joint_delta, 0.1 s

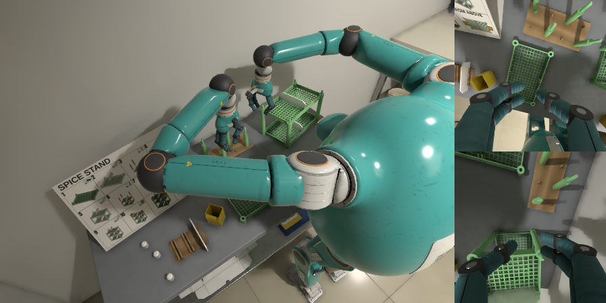R joints 96 27 -72 81 87 -88 58, 481 35 201, 8 3 -100, 96 26 9, 34, tips 0 -28 145, 12 23 146, -12 23 146. L joints 80 78 -60 124 -81 92 -11, 363 247 237, 0 0 -100, 24 -97 0, 17, tips 0 18 145, 12 -16 146, -12 -16 146. Torso joints 486. Base. Camera -174 498 883, 60 -26 -76, -52 -85 -12

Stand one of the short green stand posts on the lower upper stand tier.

R502415488403472524484489t500509498i500495498m500495498 L462548503511493475457501t500501500i500500500m500500500
